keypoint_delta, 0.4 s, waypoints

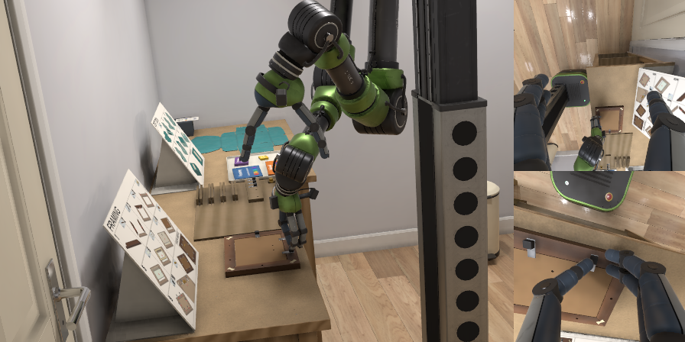R 24 653 1562, 3 100 0, 41 -2 -91, 15, tips 0 -17 146, 12 16 147, -12 16 147. L 18 310 1175, -2 100 -2, -100 -2 8, 126, tips 0 75 145, 12 -74 147, -12 -74 147. Base. Camera 1502, -3 28 96, 99 11 0

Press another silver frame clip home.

R500501491502500496498500504t500500500i500499499m500500500 L500500500 B500500500
